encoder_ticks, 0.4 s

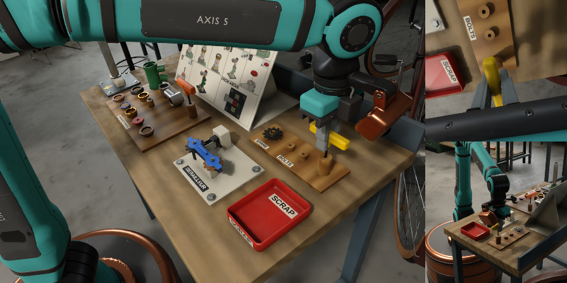R joints 4 5 101 0 74 66, 697 -42 896, 0 0 -100, 93 36 0, 15. Camera 444 -429 1291, 7 77 -64, 96 -22 -15
2090,2102,3198,2046,2890,2794,15

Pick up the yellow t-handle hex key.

2088,2096,3152,2046,2942,2795,0
